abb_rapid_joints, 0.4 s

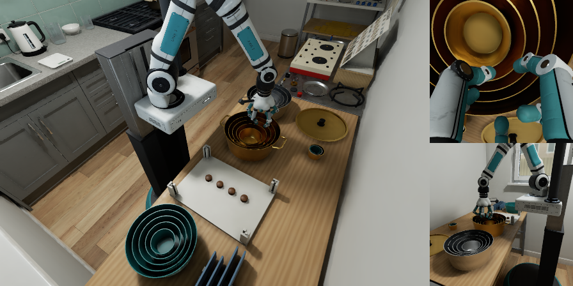R joints -40 21 126 1 32 -42, 378 272 136, 0 2 -100, 16 99 2, 38, tips 0 -26 147, 37 -12 147, 16 22 108, -16 22 108, -41 -12 148. Torso joints 763. Base. Camera 706 -472 835, -43 52 -74, 79 61 -3
MoveAbsJ [-40.1,20.7,126.4,1.2,32.1,-41.6], vmax, fine, tool0;
g_MoveTo 37.5;
Set_thumb [0.0,-26.2,146.7];
Set_index [36.8,-11.7,146.8];
Set_middle [15.9,22.0,108.0];
Set_ring [-15.6,21.9,108.4];
Set_little [-40.9,-12.2,148.4];
Set_torso [762.9];
Set_base [0.0,0.0,0.0];

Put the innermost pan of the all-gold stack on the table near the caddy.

MoveAbsJ [-35.4,23.0,131.9,26.1,19.0,-70.0], vmax, fine, tool0;
g_MoveTo 37.6;
Set_index [36.9,-11.9,146.7];
Set_middle [15.9,21.9,108.5];
Set_ring [-16.4,21.7,108.3];
Set_little [-41.1,-12.2,148.4];
Set_base [-0.1,0.0,0.0];
